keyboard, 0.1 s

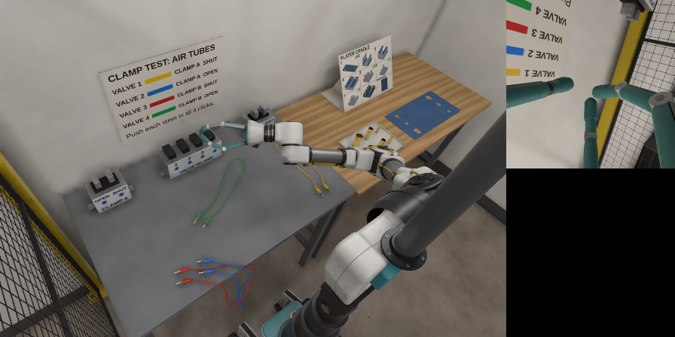R -103 784 773, -99 11 5, -7 -25 -97, 18, tips 0 -29 199, 7 5 199, -7 4 199. Base. Camera 1955, 6 78 63, 100 -8 0

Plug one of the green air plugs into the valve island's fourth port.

> a14 f25 s22 i4 q4 l5
